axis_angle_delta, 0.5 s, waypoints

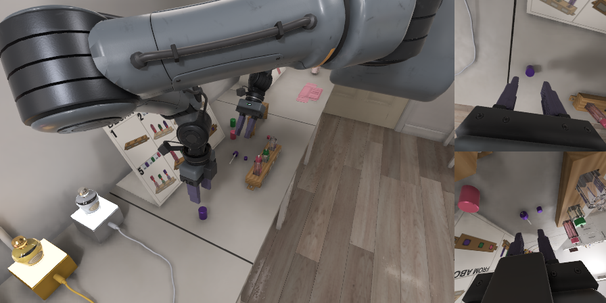R 350 -85 888, 1 65 -76, -99 10 7, 30. L 323 246 913, 0 0 -100, 1 -100 0, 46. Camera 46 624 1440, 35 -68 -64, -89 -46 0

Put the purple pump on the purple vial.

right position: 1.2 0.8 -3.5; rotation: 0.36 -0.32 0.87 11.8
left position: 0.0 0.0 0.0
